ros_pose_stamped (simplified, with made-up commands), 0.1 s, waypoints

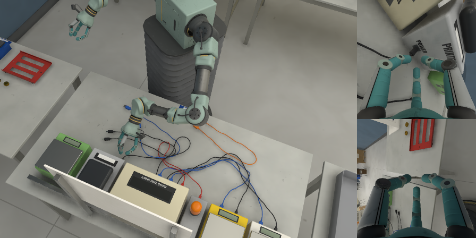R 502 -335 224, 74 0 -67, -67 0 -74, 27, tips 0 -21 146, 19 11 147, -18 11 147. L 589 352 77, 69 40 -60, 52 31 80, 26, tips 0 20 146, 19 -10 146, -18 -10 147. Base. Camera 745 966 1369, -32 -41 -85, -83 55 5
right_pose: {position: {x: 0.5022, y: -0.3345, z: 0.2236}, orientation: {x: -0.647, y: 0.646, z: -0.287, w: 0.286}}
right_gripper: {position: 0.0269}
right_thumb: {thumb_x: 0.0000, thumb_y: -0.0214, thumb_z: 0.1463}
right_index: {index_x: 0.0186, index_y: 0.0108, index_z: 0.1468}
right_middle: {middle_x: -0.0184, middle_y: 0.0109, middle_z: 0.1468}
left_pose: {position: {x: 0.5891, y: 0.3516, z: 0.0770}, orientation: {x: 0.444, y: 0.777, z: 0.388, w: 0.222}}
left_gripper: {position: 0.0256}
left_thumb: {thumb_x: 0.0000, thumb_y: 0.0200, thumb_z: 0.1463}
left_index: {index_x: 0.0188, index_y: -0.0103, index_z: 0.1465}
left_middle: {middle_x: -0.0183, middle_y: -0.0103, middle_z: 0.1468}
base: {forward: 0.0000, left: 0.0000, turn_left: 0.000}

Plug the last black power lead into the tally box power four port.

right_pose: {position: {x: 0.5025, y: -0.3343, z: 0.2236}, orientation: {x: -0.647, y: 0.646, z: -0.286, w: 0.286}}
left_pose: {position: {x: 0.5705, y: 0.3292, z: 0.0909}, orientation: {x: 0.551, y: 0.716, z: 0.340, w: 0.262}}
left_gripper: {position: 0.0252}
left_thumb: {thumb_x: 0.0000, thumb_y: 0.0209, thumb_z: 0.1463}
left_index: {index_x: 0.0189, index_y: -0.0106, index_z: 0.1466}
left_middle: {middle_x: -0.0189, middle_y: -0.0091, middle_z: 0.1460}
base: {forward: 0.0003, left: -0.0002, turn_left: 0.000}
